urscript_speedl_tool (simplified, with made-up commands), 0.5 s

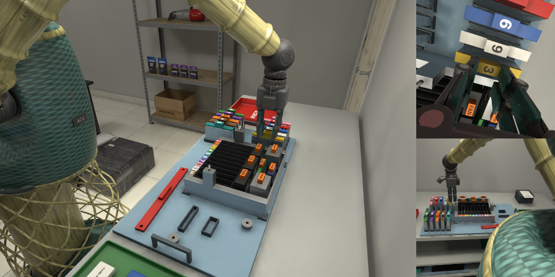R 180 389 691, -2 100 -2, 90 1 -43, 29. Base. Camera 1372, 0 51 86, 100 1 0

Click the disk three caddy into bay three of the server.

speedl(in_tool([-0.003, 0.004, -0.120, 0.00, 0.00, 0.00]), a=5)
rq_move(255)
set_base([0.000, 0.000, 0.000])
